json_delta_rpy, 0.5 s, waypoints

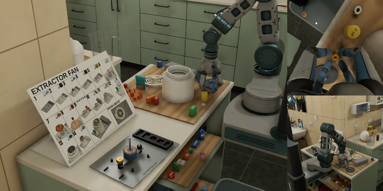R 335 -135 32, 0 0 -100, 99 -16 0, 35, tips 0 -27 157, 27 0 157, 0 27 157, -27 0 157. Base. Camera -175 1287 797, 46 -75 -47, -86 -51 -1

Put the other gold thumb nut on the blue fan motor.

{"arm": {"position": {"x": 0.3, "y": 0.0, "z": -7.5}, "grip": 0.21, "index": {"index_x": 0.1, "index_y": 0.0, "index_z": 0.0}, "middle": {"middle_x": 0.0, "middle_y": -0.4, "middle_z": 0.0}, "ring": {"ring_x": 0.3, "ring_y": 0.0, "ring_z": -0.1}}}
